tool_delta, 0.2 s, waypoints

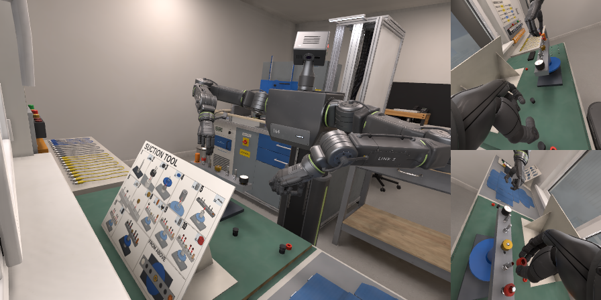R -44 252 865, -1 100 0, 14 0 -99, 12, tips 12 27 104, 20 51 105, 6 52 105, -9 35 52, -18 34 47. L 195 291 614, 5 96 26, 98 0 -22, 17, tips 14 -19 90, 14 -60 92, 5 -37 62, -8 -34 55, -18 -33 50. Base. Camera 1273, 2 27 96, 100 -8 0

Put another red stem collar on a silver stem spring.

R507499505500501497488t500504499i500498499m500499500r500500500l500500500 L500500500500500500501t499500500m500500500r500500500l500500500 B500500500
